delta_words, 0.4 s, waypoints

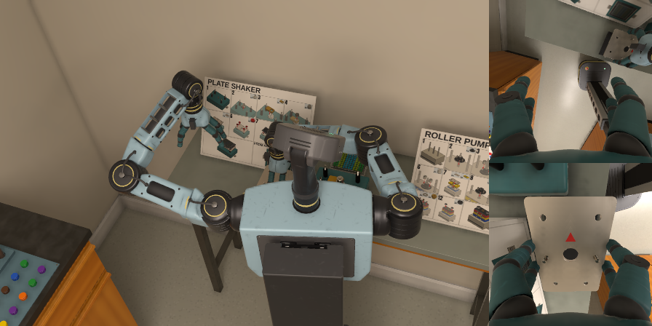R -63 1548 1275, 0 100 0, -38 0 -93, 98, tips 19 -57 131, 19 57 131, -19 57 132, -19 -57 132. L -294 1294 1254, 0 100 0, 99 0 -12, 112, tips 19 66 131, 19 -66 131, -19 -66 131, -19 66 131. Base. Camera 1638, -9 75 66, 99 12 0

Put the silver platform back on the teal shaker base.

R right 82 up 35 near 2 tipaway 0 close 15t500524502i500462500m500463501r500536501 L right 1 B500500500
